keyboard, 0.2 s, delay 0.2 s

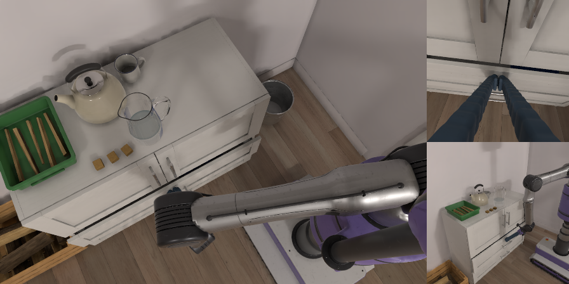R -172 1567 358, -32 77 56, 87 0 50, 0. Camera 2021, 1 93 37, 100 -1 0

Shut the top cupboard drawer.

> a2 w4
